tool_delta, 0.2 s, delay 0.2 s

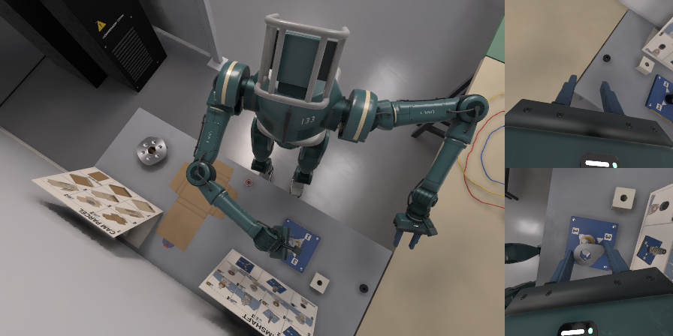R 83 1132 26, 45 89 -6, -15 0 -99, 56. L 494 1119 28, -11 70 -70, -99 0 16, 45. Base. Camera 1304, -5 96 28, 100 5 0

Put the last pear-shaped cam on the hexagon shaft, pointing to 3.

R519499523501500499490 L500500500500500500500 B500500500
